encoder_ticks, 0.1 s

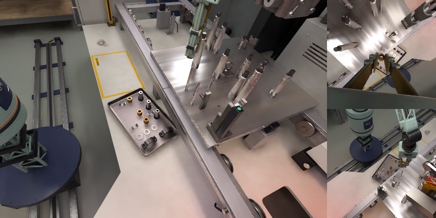R joints 14 40 98 0 44 33, 802 -184 407, -2 1 -100, -73 -68 1, 25. Torso joints 161. Base. Camera 473 -614 727, 31 53 -79, 91 -39 9
2202,2499,3161,2053,2546,2425,25,161,0,0,2048

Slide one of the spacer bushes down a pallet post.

2206,2516,3149,2047,2526,2426,19,161,0,0,2048
